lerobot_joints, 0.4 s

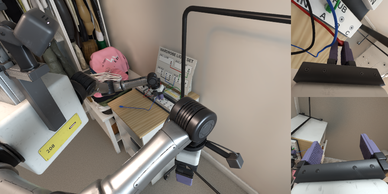R joints 97 4 -71 61 -94 110 -122, 603 13 496, 0 0 -100, 0 -100 0, 94. L joints -30 42 43 99 53 -81 66, 267 667 130, 28 8 -96, 96 -3 28, 12. Torso joints 530. Base. Camera 639 -239 937, -38 68 -63, 91 40 -12
{"right_j1.pos": 96.5, "right_j2.pos": 3.8, "right_j3.pos": -71.3, "right_j4.pos": 60.9, "right_j5.pos": -93.6, "right_j6.pos": 109.8, "right_j7.pos": -122.5, "right_grip.pos": 100, "left_j1.pos": -29.7, "left_j2.pos": 42.4, "left_j3.pos": 43.2, "left_j4.pos": 99.2, "left_j5.pos": 52.7, "left_j6.pos": -81.5, "left_j7.pos": 65.6, "left_grip.pos": 13, "t1.pos": 530.3, "forward.pos": 0.0, "left.pos": 0.0, "turn_left.pos": 0.0}

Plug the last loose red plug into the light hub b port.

{"right_j1.pos": 96.5, "right_j2.pos": 3.8, "right_j3.pos": -71.3, "right_j4.pos": 60.9, "right_j5.pos": -93.6, "right_j6.pos": 109.8, "right_j7.pos": -122.5, "right_grip.pos": 100, "left_j1.pos": -32.9, "left_j2.pos": 45.0, "left_j3.pos": 40.1, "left_j4.pos": 103.2, "left_j5.pos": 42.3, "left_j6.pos": -76.7, "left_j7.pos": 61.1, "left_grip.pos": 0, "t1.pos": 530.3, "forward.pos": 0.1, "left.pos": 0.0, "turn_left.pos": 0.0}
